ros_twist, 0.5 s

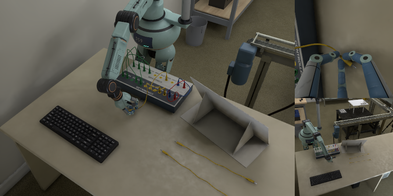R 540 242 16, -40 27 -88, 72 -50 -48, 11, tips 0 -21 147, 9 -1 140, -11 -2 140. Base. Camera 1338 881 1147, -58 -39 -71, -56 83 0

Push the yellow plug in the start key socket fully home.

twist: {linear: {x: 0.000, y: 0.000, z: -0.001}, angular: {x: 0.00, y: 0.00, z: 0.00}}
gripper: {position: 0.045}
thumb: {thumb_x: 0.000, thumb_y: -0.012, thumb_z: 0.001}
index: {index_x: 0.070, index_y: 0.044, index_z: 0.036}
middle: {middle_x: -0.066, middle_y: 0.044, middle_z: 0.035}
cmd_vel: {linear: {x: 0.000, y: 0.000}, angular: {z: 0.000}}
